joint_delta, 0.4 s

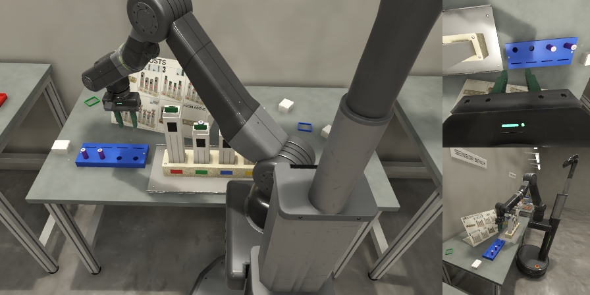R joints -61 54 72 0 55 61, 397 475 180, 0 -1 -100, 0 100 -1, 38. Torso joints 499. Base. Camera -431 152 926, 70 0 -72, 2 -100 2

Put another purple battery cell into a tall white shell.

R447620359503516549500 B500500500
